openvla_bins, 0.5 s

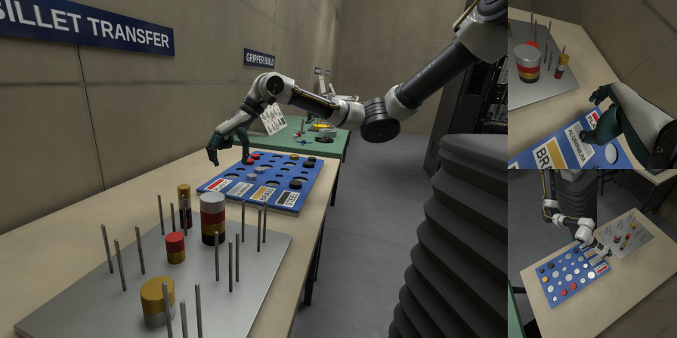R -66 -25 713, -1 96 27, -98 5 -21, 63, tips 14 8 124, 24 85 126, 6 86 125, -10 40 66, -22 39 60. Base. Camera 339, 3 -94 -34

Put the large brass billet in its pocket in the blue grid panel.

112 144 37 123 76 106 166 128 128 128 128 128 128 128 128 128 128 128 128 128 128 128 128 128 128
